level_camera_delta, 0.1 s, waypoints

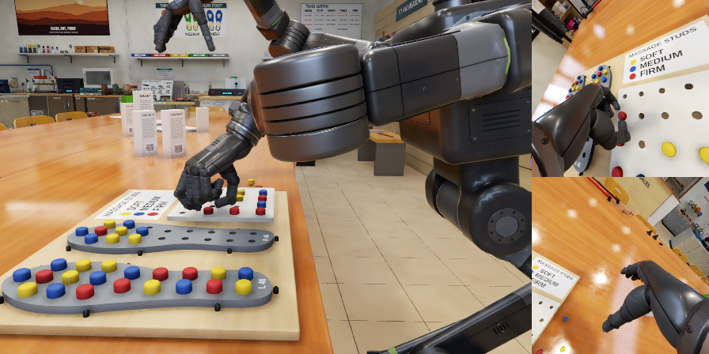R -180 -93 901, 0 100 0, -100 0 6, 96, tips 15 -12 123, 21 106 124, 4 106 125, -13 107 122, -28 104 102. L -97 207 632, 0 100 0, 90 0 44, 11, tips 17 -28 106, 18 -66 108, 7 -43 74, -10 -40 66, -21 -39 59. Camera 230, 0 22 97, 100 -1 0

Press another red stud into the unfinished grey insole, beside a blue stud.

R500500500500500500500 L500506500500498500501t500500500i499501500m500499499r500500500l500500499
